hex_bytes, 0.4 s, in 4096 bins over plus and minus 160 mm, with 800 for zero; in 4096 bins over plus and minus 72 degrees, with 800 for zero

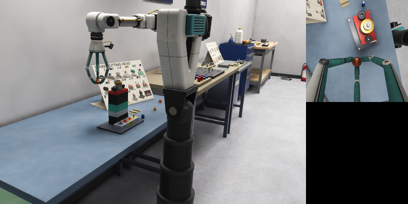R -268 300 1327, -1 100 0, 19 0 -98, 22, tips 0 -17 199, 14 9 199, -15 9 199. Base. Camera 548, 1 29 96, 100 -3 0

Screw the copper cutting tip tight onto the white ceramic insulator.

AF577F6CC804808633F62800800800800800800800800800800800800
